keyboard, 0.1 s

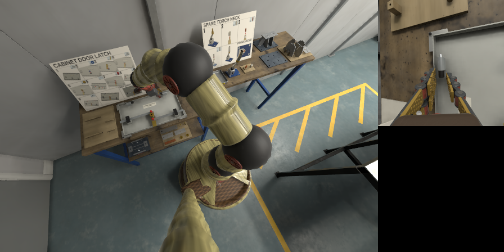R -204 718 554, 11 91 40, 34 34 -88, 24. Base. Camera 755, 0 92 40, 100 0 0

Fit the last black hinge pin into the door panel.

> d2 r3 s1
